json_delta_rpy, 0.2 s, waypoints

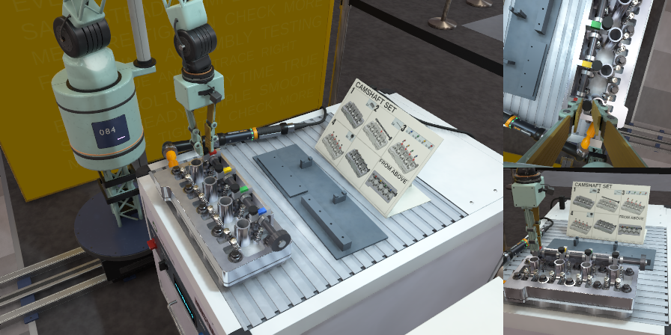R 549 199 198, 0 0 -100, 10 -100 0, 24. Camera 1572 -217 995, -67 39 -63, 50 87 0

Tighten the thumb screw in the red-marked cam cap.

{"arm": {"position": {"x": 0.0, "y": 0.0, "z": -1.0}, "rotation": {"roll": 0.0, "pitch": -0.1, "yaw": -21.5}, "grip": 0.00}}
